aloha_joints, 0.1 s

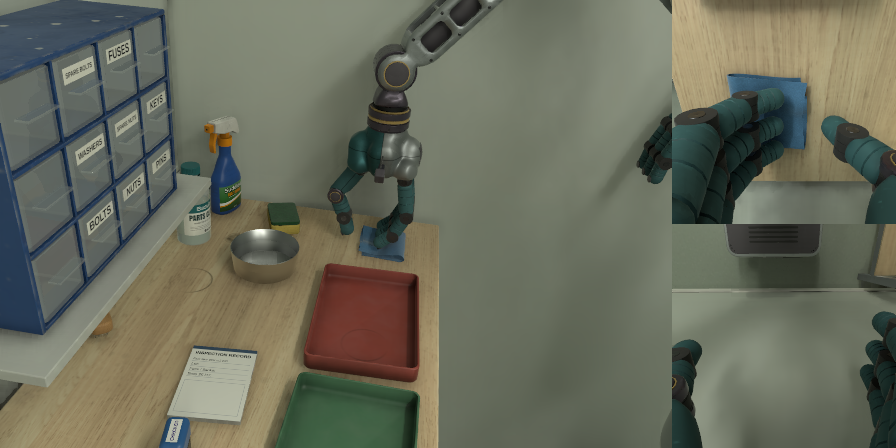R joints -37 28 -4 125 -23 40 -37, 448 59 242, 0 0 -100, 0 100 0, 202, tips 0 -119 232, 37 116 235, 0 116 235, -37 116 235. L joints 9 52 -67 106 -121 -42 -10, 390 708 42, 0 0 -100, 0 100 0, 46, tips 0 62 232, 37 -12 234, 0 -13 235, -37 -12 234. Torso joints 230. Camera -722 667 669, 86 10 -49, 15 -99 7
[0.163, 0.902, -1.163, 1.842, -2.120, -0.739, -0.180, 0.23, 0.000, 0.062, 0.232, 0.037, -0.012, 0.234, 0.000, -0.013, 0.235, -0.037, -0.012, 0.234, -0.648, 0.493, -0.065, 2.188, -0.409, 0.701, -0.638, 1.00, 0.000, -0.119, 0.232, 0.037, 0.116, 0.235, 0.000, 0.116, 0.235, -0.037, 0.116, 0.235, 0.230]

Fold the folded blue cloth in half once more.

[0.153, 0.879, -1.185, 1.838, -2.150, -0.766, -0.188, 0.23, 0.000, 0.062, 0.231, 0.037, -0.013, 0.235, 0.000, -0.013, 0.235, -0.037, -0.013, 0.235, -0.648, 0.492, -0.065, 2.189, -0.409, 0.701, -0.638, 1.00, 0.000, -0.119, 0.232, 0.037, 0.116, 0.235, 0.000, 0.116, 0.235, -0.037, 0.116, 0.235, 0.230]
